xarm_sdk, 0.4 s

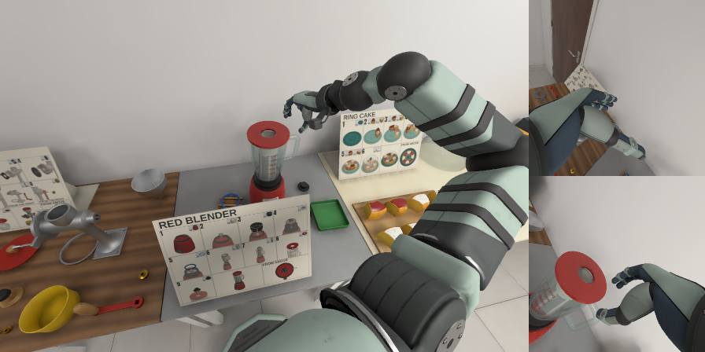R 497 -338 402, 30 4 -95, 95 11 31, 49, tips 12 8 104, 20 70 105, 6 70 105, -8 34 55. L 492 263 693, 55 -77 -33, -70 -64 32, 81, tips 13 10 103, 18 -89 104, 3 -89 105, -11 -90 102. Base. Head -28 49. Camera 122 -37 708, 58 -31 -75, -48 -88 0
right.set_servo_cartesian([497.3, -337.7, 401.6, 162.2, 0.0, 96.5])
right.set_gripper_position(516)
right.move_thumb(12.5, 8.4, 104.0)
right.move_index(19.8, 69.6, 105.3)
right.move_middle(5.5, 70.2, 105.3)
right.move_ring(-8.3, 33.7, 55.5)
left.set_servo_cartesian([491.7, 263.3, 692.9, 136.0, -62.7, -6.9])
left.set_gripper_position(850)
left.move_thumb(12.6, 10.3, 103.3)
left.move_index(17.7, -89.0, 104.3)
left.move_middle(3.4, -89.5, 105.3)
left.move_ring(-10.6, -90.1, 102.1)
base.move(0.0, 0.0, 0.0)
head.move(-28.5, 48.6)

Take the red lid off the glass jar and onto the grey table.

right.set_servo_cartesian([504.3, -294.6, 399.0, 177.4, 0.0, 95.6])
right.set_gripper_position(520)
right.move_thumb(12.3, 8.3, 104.0)
right.move_index(19.8, 70.0, 105.5)
right.move_middle(5.3, 70.8, 104.9)
right.move_ring(-8.2, 33.8, 55.1)
left.set_servo_cartesian([491.2, 263.6, 693.0, 136.0, -62.7, -6.9])
base.move(-0.2, 0.0, 0.0)
head.move(-28.4, 48.6)
